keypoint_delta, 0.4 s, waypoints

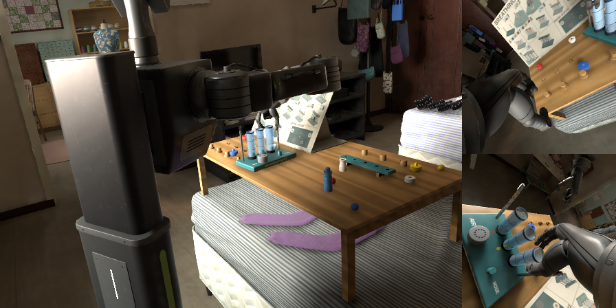R 102 361 1363, 6 99 13, -90 -1 44, 39, tips 13 13 104, 20 65 105, 6 65 105, -8 34 53, -18 32 49. L -181 347 1480, 0 100 0, -79 0 -62, 24, tips 13 -14 90, 13 -64 91, 5 -37 62, -8 -34 56, -18 -33 50. Base. Camera 698, -3 31 95, 99 10 0

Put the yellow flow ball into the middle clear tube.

R546456476492500485523501496t500504500i500497500m499497500r499499502l500501502 L500500500496500497503500503t500501500i500500500m500500500r500500500l500500500 B500500500
